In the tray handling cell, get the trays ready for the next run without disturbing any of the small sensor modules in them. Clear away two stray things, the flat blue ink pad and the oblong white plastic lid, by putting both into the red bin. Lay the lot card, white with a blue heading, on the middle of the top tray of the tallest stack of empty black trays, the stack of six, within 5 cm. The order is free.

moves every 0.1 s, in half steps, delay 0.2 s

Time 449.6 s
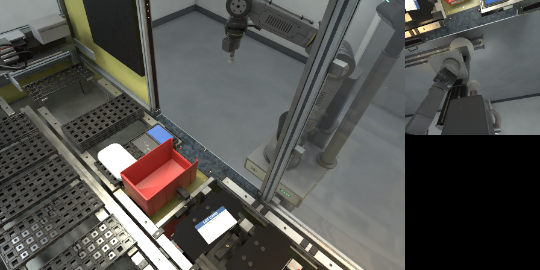C547 R530631456500600500429500570040e609617441

hold
E502490
E508466
E515433
E522402
E526382
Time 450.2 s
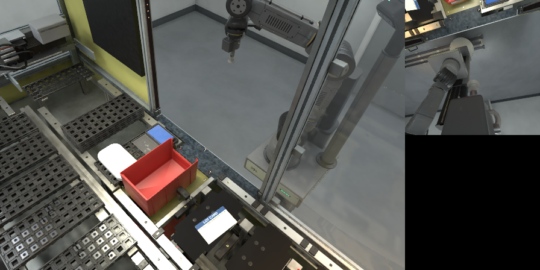C547 R530631456500600500429500570040e609617441

E526379
E523393
E517423
hold
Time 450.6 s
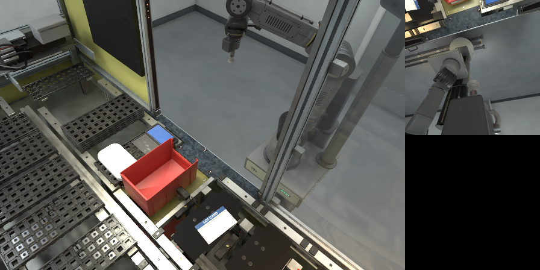C547 R530631456500600500429500570040e609617441

hold
hold
hold
hold
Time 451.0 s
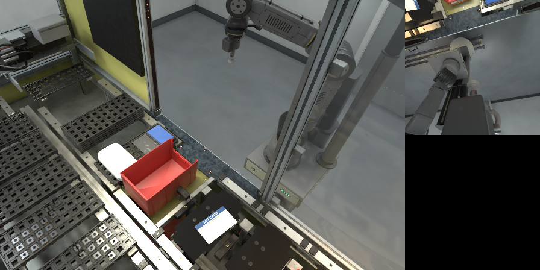C547 R530631456500600500429500570040e609617441

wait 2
B500497500
B500488500
B500474500
B500460500
B501449499
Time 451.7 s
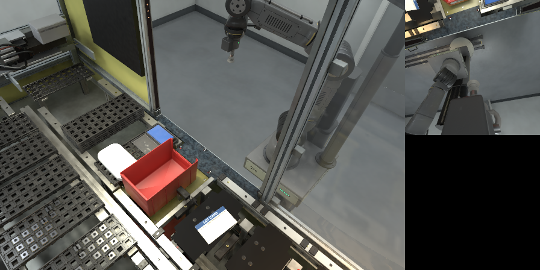C547 R528631458500600500429500570040e605617445

B501443499
B500441500
B501442500
B501448500
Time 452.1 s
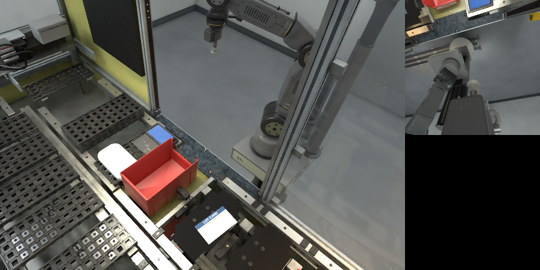C547 R511631475500600500429500570040e588617462

B500457499
B500469499
B500483500
hold
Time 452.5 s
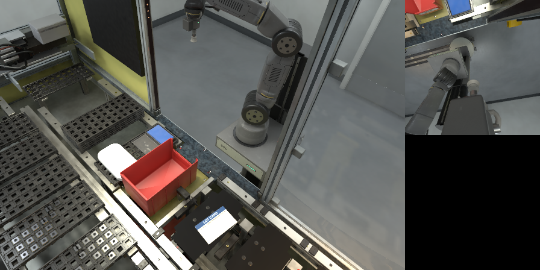C547 R496631490500600500429500570040e573617476

hold
hold
hold
hold
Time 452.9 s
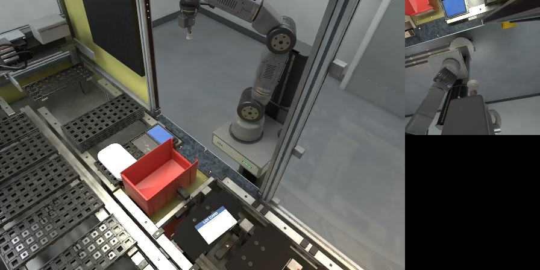C547 R494631491500600500429500570040e573617476

hold
hold
R500502500e502494499
Re507486498
Re509480498
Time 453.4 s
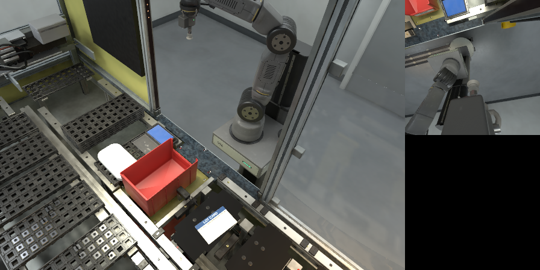C547 R494631492500600500429500570040e573616476

Re509476496
Re511470497
Re511466497
Re511464497
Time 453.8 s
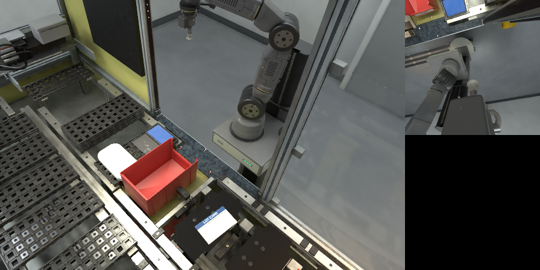C547 R494631492500600500429500570040e575611476

Re511462497
Re511460497
Re509462496
Re507466498
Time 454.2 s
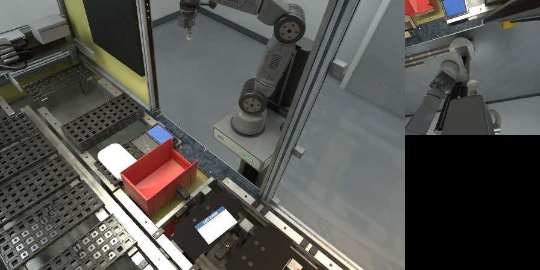C547 R494631492500600500429500570040e577603475

Re507470498
R500498500e504474499
Re502480499
R500498500
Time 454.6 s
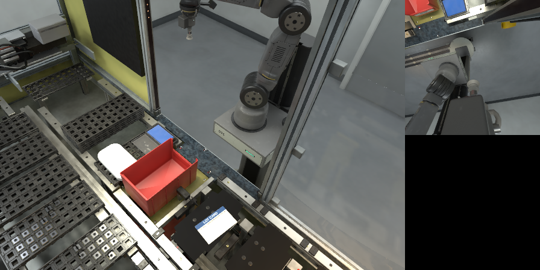C547 R494631492500600500429500570040e579596475

hold
hold
hold
hold
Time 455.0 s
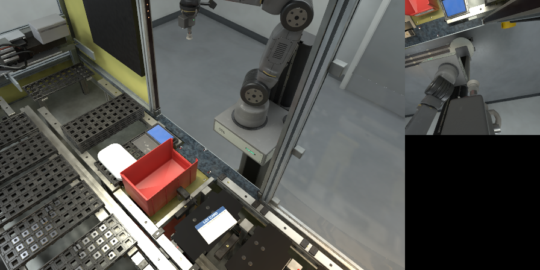C547 R494631492500600500429500570040e579595475

E502514
E506542
E512575
E516601
E517611
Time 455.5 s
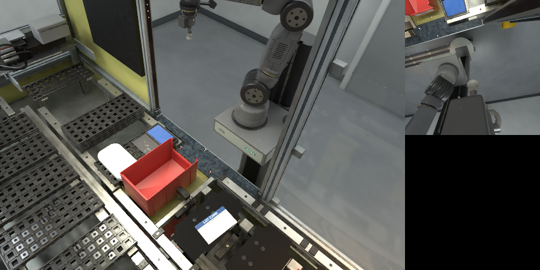C547 R494631492500600500429500570040e579595475

E515602
E511574
hold
hold
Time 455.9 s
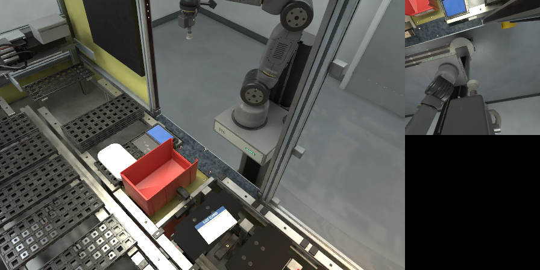C547 R494631492500600500429500570040e579595475

hold
hold
hold
hold
hold
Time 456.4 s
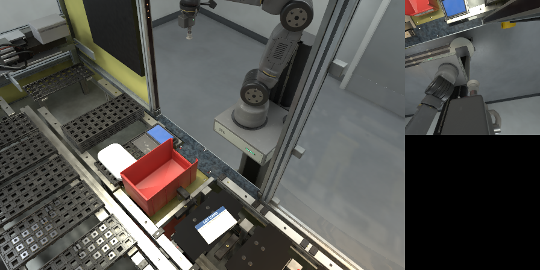C547 R494631492500600500429500570040e579595475

R497504497
R493510491
R488518482
R484526476
R475536466
R465542458
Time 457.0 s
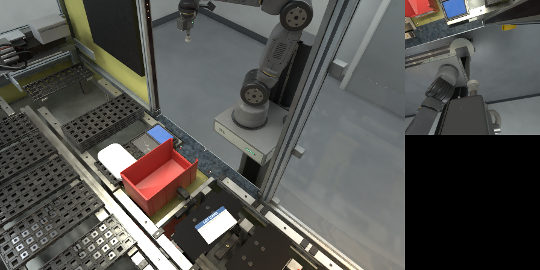C547 R492634489500600500429500570040e578595475

R459550451
R456556448
R457554446
R459552445
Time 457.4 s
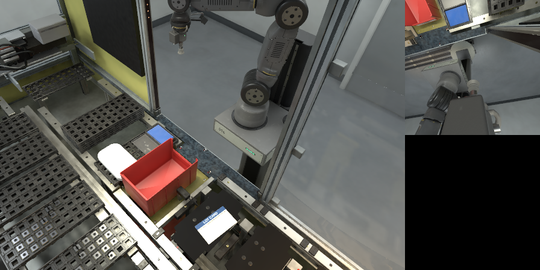C547 R484644479500600500429500570040e570593477

R462552444
R461554446
R460554450
R460552450
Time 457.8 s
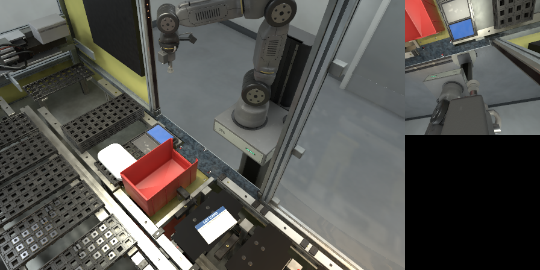C547 R476656467500600500429500570040e559593478

R459554447
R459558445
R462562450
R465562458
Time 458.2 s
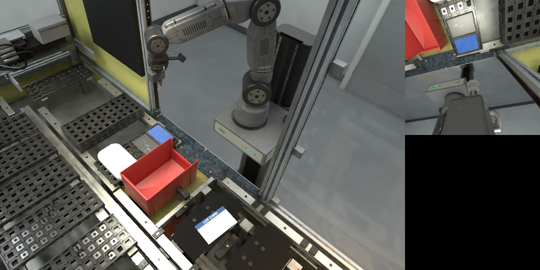C547 R467668455500600500429500570040e545595478

R474568464
R480572468e444516499
R479572472
R475572475
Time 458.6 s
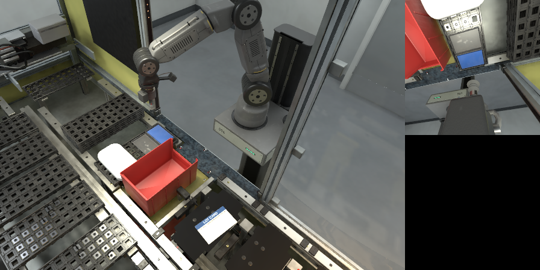C547 R460683446500600500429500570040e532599477

R481572482
R490566492
R496556499
R499546497
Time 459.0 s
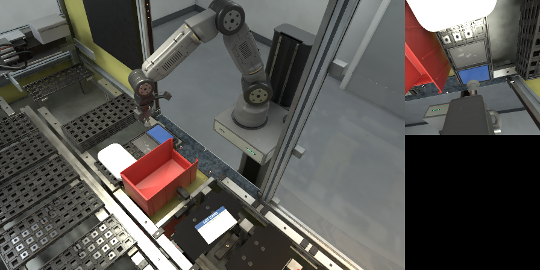C547 R455701441500600500429500571040e520604475

R501532496
R503520499
R502508501
R500502500
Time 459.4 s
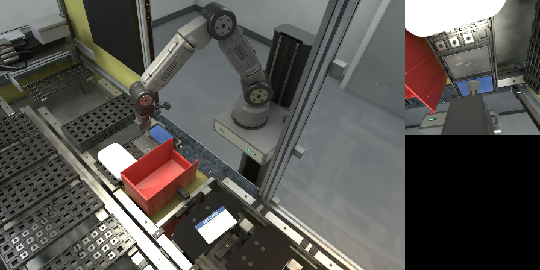C547 R456708441500600500429500570040e517606474

hold
hold
R501518498
R501536496
R503542497
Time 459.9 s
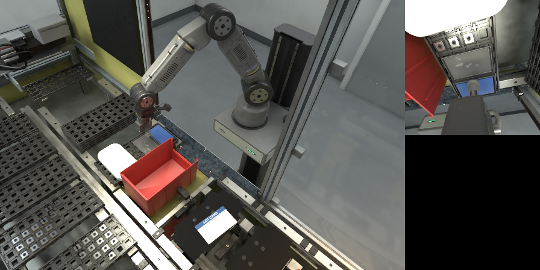C547 R456710440500600500429500570040e516607474

R503536499500498500500
R503522499
hold
hold
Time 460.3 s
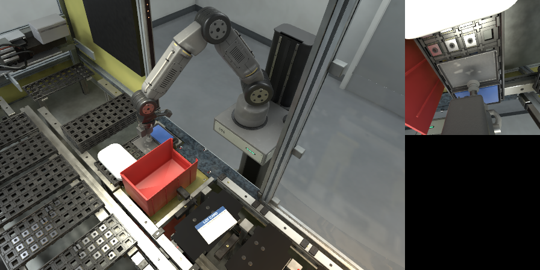C547 R456717440500600500428500570040e512610473

hold
R501502503500500500460
R500504504
R500506504500502500500
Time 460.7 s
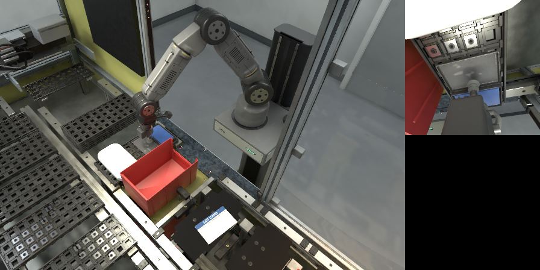C547 R456718440500600500428500570040e512610473

R501510503
R502510501
R500508500
R498506499
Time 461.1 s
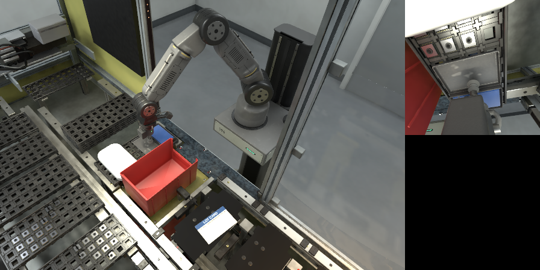C547 R457720441500600500429500570000e512610473

R497508501
R499510502
R500498500
hold
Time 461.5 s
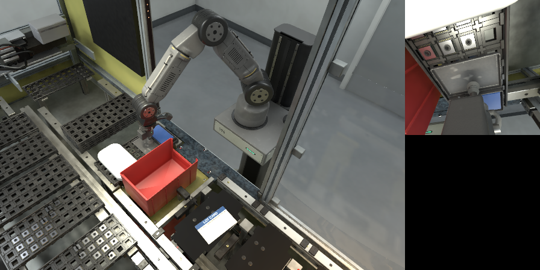C547 R456721441500600500429500570000e511611473

hold
hold
hold
hold
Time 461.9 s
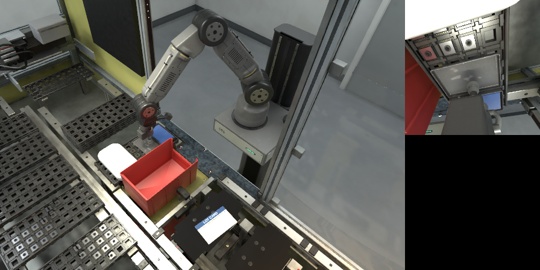C547 R456720441500600500429500570000e511611473

R502496501
R502492501
R502490501
R500488500
R498484499
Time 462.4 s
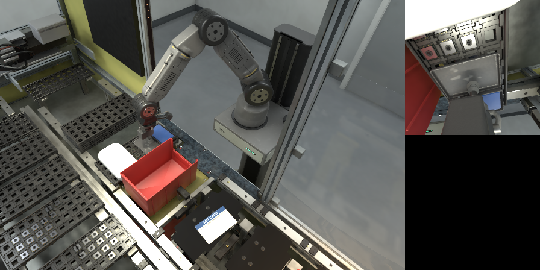C547 R456719441500600500429500570000e512610473

R499478497
R501474498
R500470500
R500464500
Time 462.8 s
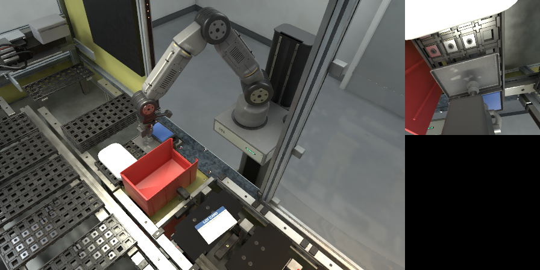C547 R456715440500600500429500570000e514608473

R500462500
R502458501
R504456501
R502456501
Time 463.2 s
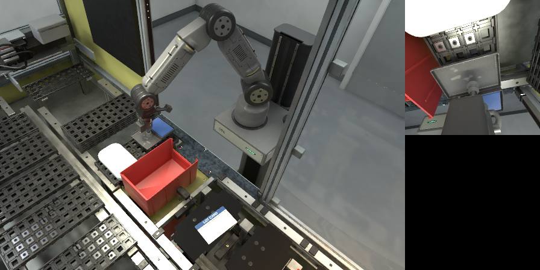C547 R456707441500600500429500570000e519605474

R500458500
R501466498
R501472498
R500478500
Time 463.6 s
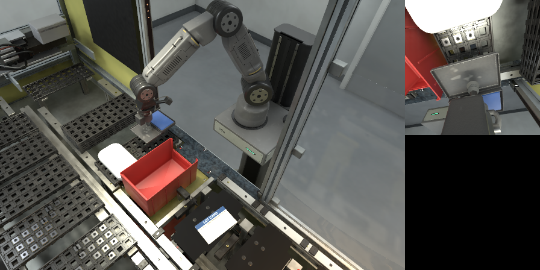C547 R457698441500600500429500570000e523603475

R499484502
hold
R498498499
hold
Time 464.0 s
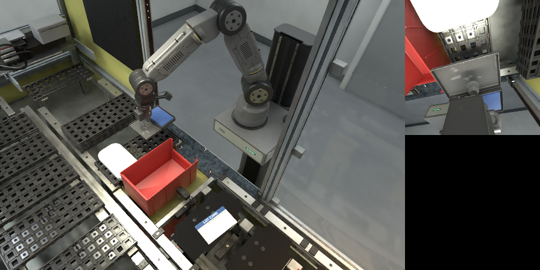C547 R457694441500600500429500570000e525602475

hold
R502500494
R505500487
R507500477
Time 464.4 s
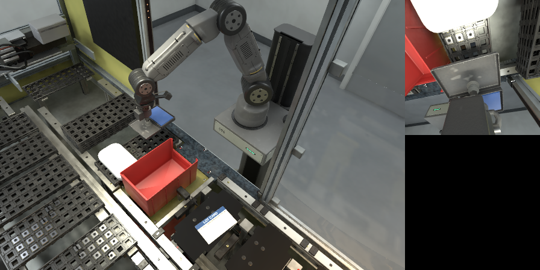C547 R457694440500600500429500570000e525602475

R509500467
R511498455
R514496448
R516498444499498502500
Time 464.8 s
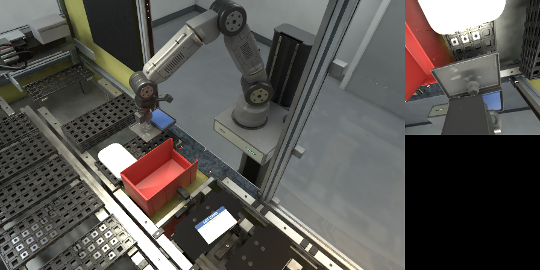C547 R459694433500600500429500570000e524602473

R517500442
R517500440
R517500440
R515502441
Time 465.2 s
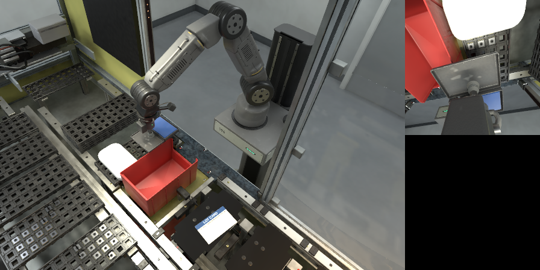C547 R462694422499600500428500570000e523603468

R512502442
R515500446
R517498446
R516498444
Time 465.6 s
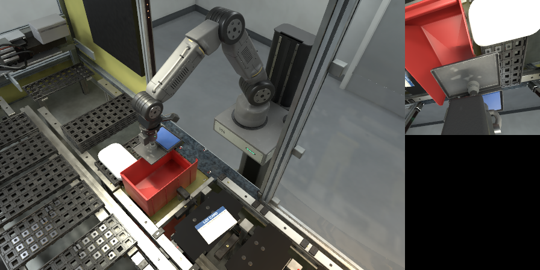C547 R466694408500600500429500570000e522605463

R513500445
R508512462
R504524480e484514491
R501522492
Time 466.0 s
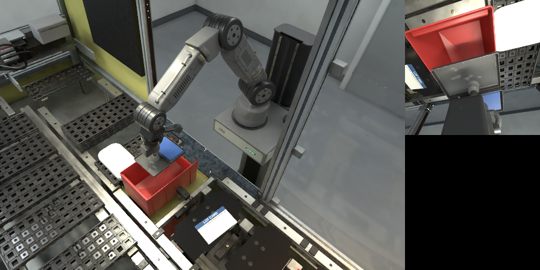C547 R469694397500600500429500570000e520608457

R499514497
R500506500
hold
hold
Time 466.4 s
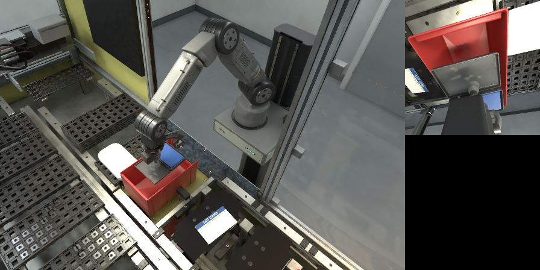C547 R469698396500600500429500570000e518610457

hold
R500506500
R500512500
R498524499
R498532499
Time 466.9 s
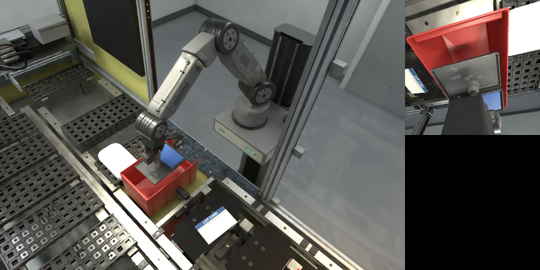C547 R469699396500600500428500570000e518610456

R501540498
R503542497
R503542497
R501542498
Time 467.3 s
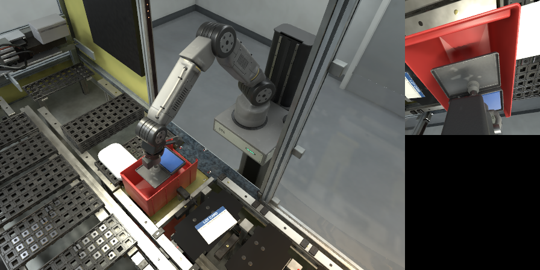C547 R469708395500600500428500570000e515613454

R500544500
R501542503
R501540503500502500500
R501540503
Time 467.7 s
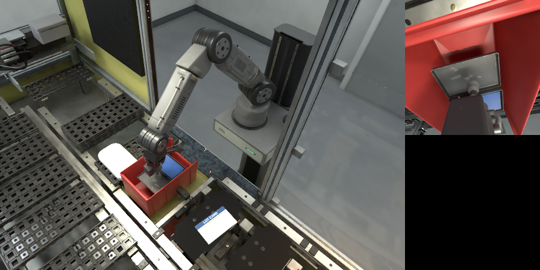C547 R469718395500600500428500570000e512617452

R499538502
R500534500
R501524498
R501516496
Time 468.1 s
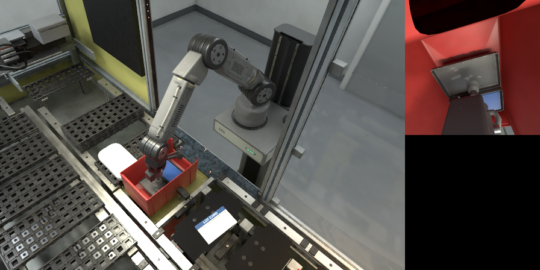C547 R469726396500600500429500571000e509620449

hold
hold
hold
hold
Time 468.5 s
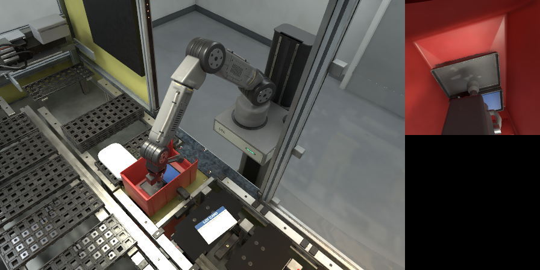C547 R469728395500600500429500570000e508621448

R500502500
R500506500
R499510502
R499510502500498500500
R499510502
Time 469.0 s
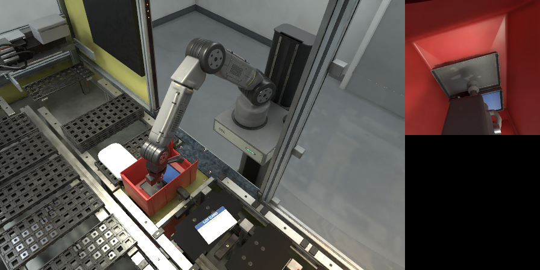C547 R469730395500600500429500570000e508622448

R500512500
R498512499
R500500500500500500500
hold
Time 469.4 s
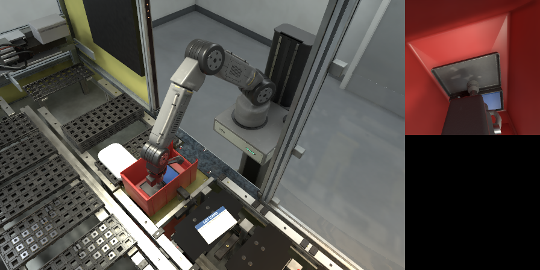C547 R469731395499600500429499570000e507623448

hold
R500500500
hold
hold
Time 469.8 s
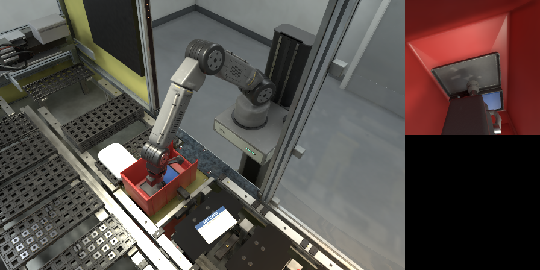C547 R469731395499600500429499570000e508622448

R500500500501500498530
hold
hold
hold
hold
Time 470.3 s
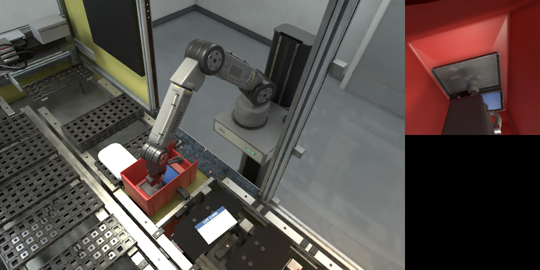C547 R469731395500600501429500570040e507623448

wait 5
R498498499
R498496499
R500490500
R499486502
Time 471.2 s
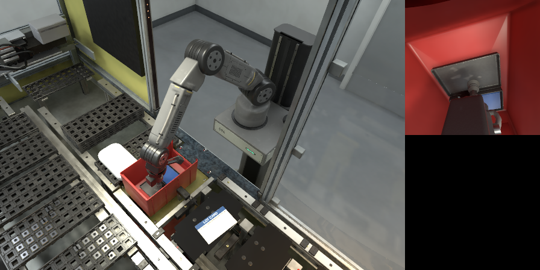C547 R469731395500600500429500570040e507623448

R499482502
R500476500
R503470499
R504468500
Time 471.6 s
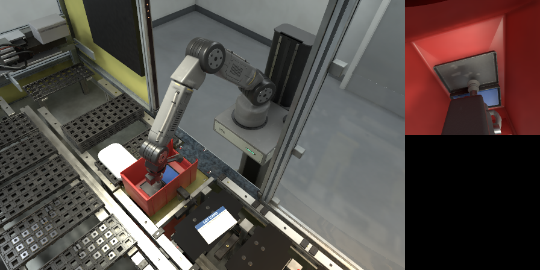C547 R469727395500600501429500570040e509620449

R503464499
R501460498
R499456502
R497452503
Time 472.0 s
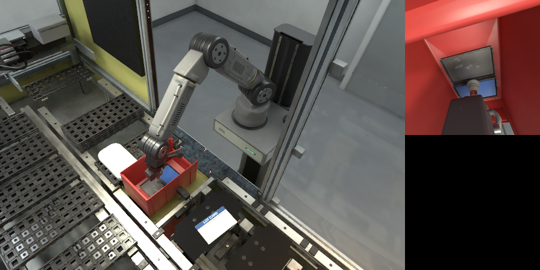C547 R470719395500600500429500570040e512617451

R497452501
R498454499500498500500
R499452497498486499500
R500452500500474500500
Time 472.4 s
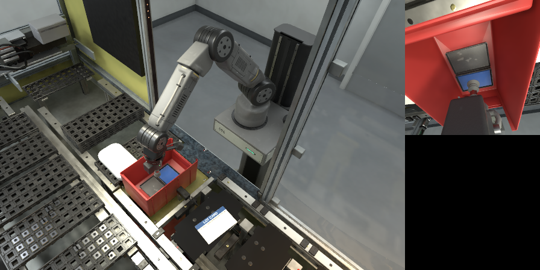C547 R469709396500600500428500570040e515613454

R495452502500468500500
R488454504500466500500
R479458509500466500500
R473466513500466500500
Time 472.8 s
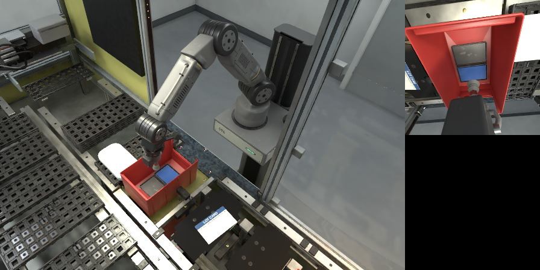C547 R468697396500600500414500552040e517610457

R465476516500466500500
R461488521501466498500
R461496523500466500500
R459500522500466500500
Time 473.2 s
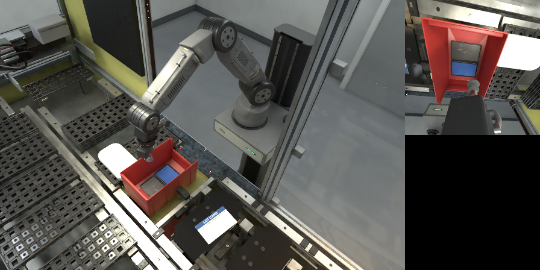C547 R462692399500600500405500531040e515611460

R458502524500466500500
R456504523500466500500
R456506523500468500500e472520517
R456504523499468502500e472522517
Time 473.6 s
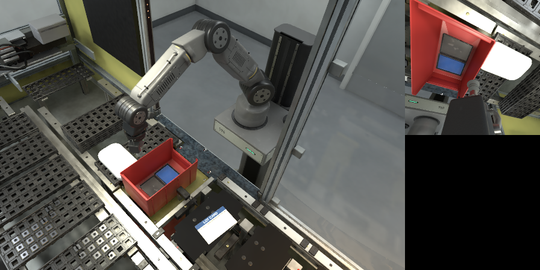C547 R453692404500600500400500505040e510614463

R455504521500466500500e474522511
R457502517500466500500e474524507
R457502517500466500500
R460504520500466500500
